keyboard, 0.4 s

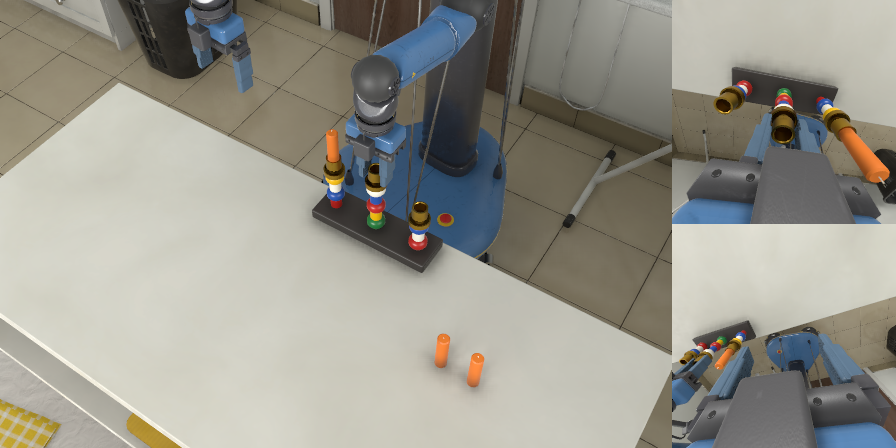R -235 892 1066, 0 100 0, -74 0 67, 94. L 29 1041 949, 0 100 0, -82 0 57, 35. Camera 1217, -3 78 62, 100 4 0

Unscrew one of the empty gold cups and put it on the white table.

L> f1 w1 x10
